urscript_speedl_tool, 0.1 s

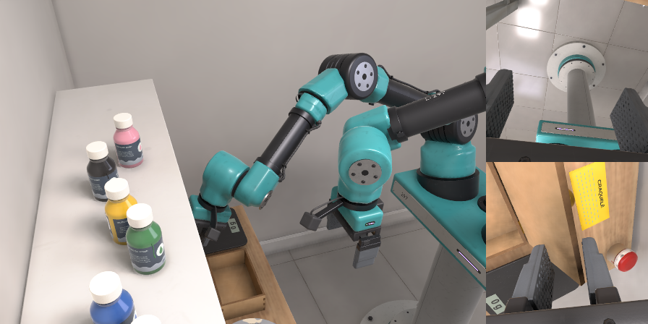R -124 726 730, -40 91 -12, -87 -42 -26, 30. L 193 584 573, 0 100 0, -30 0 95, 94. Camera 898, -1 57 82, 100 2 0

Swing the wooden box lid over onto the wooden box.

speedl(in_tool([0.001, -0.094, -0.041, -0.08, -0.03, -0.02]), a=5) # right
rq_move(173) # right
speedl(in_tool([0.000, -0.001, 0.000, 0.00, 0.00, 0.00]), a=5) # left
rq_move(0) # left
